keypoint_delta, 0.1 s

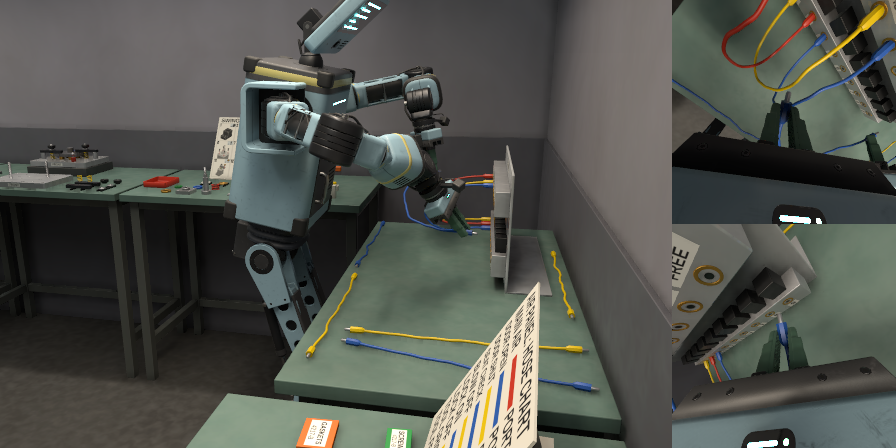R 324 433 1530, 60 79 11, -42 43 -80, 12. L 287 334 1847, 20 98 -8, 36 -15 -92, 13. Base. Camera 577, 0 26 97, 100 1 0

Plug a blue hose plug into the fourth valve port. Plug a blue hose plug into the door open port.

R510513539490488540508483560 L543498530490497484508496463 B500500500
